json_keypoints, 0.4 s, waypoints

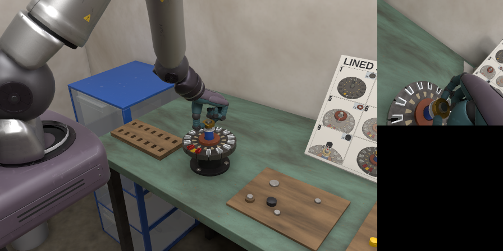R 513 -13 125, 0 -1 -100, 98 -18 0, 17, tips 17 25 107, 17 68 107, 6 45 63, -10 42 56, -22 42 51. Base. Camera -128 -538 592, 64 60 -48, 66 -75 -6
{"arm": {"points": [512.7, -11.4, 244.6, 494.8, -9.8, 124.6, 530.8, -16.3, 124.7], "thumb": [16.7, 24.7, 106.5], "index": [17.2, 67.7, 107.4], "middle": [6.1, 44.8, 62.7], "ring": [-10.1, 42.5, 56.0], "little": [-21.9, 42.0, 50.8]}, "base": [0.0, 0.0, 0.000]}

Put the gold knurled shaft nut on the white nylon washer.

{"arm": {"points": [508.7, -14.8, 255.1, 486.5, -11.4, 135.1, 530.8, -19.4, 135.1], "thumb": [16.1, 16.5, 108.6], "index": [16.5, 76.0, 108.2], "middle": [6.1, 44.3, 64.2], "ring": [-10.6, 42.0, 56.6], "little": [-21.2, 41.2, 51.5]}, "base": [0.1, 0.0, 0.000]}
